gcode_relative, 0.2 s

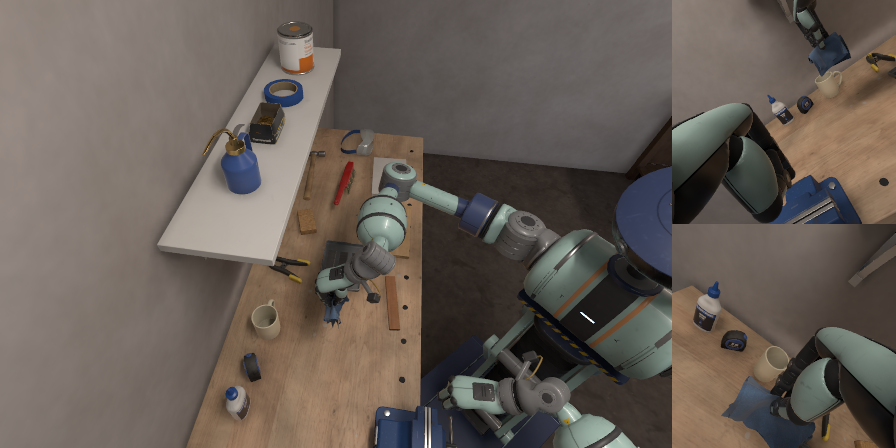R 517 -414 274, -1 0 -100, 74 -67 0, 0, tips 15 36 125, 21 51 126, 4 50 126, -12 47 121. L 435 -71 257, 15 -16 -97, -68 69 -22, 0, tips 21 -44 80, 18 -46 124, 6 -43 75, -10 -40 66. Camera 784 -28 1144, -38 -52 -76, -81 59 0

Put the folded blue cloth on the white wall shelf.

T1 G91 G1 X4.1 Y-2.0 Z40.0 A0.2 B0.3 C0.2 S0.0
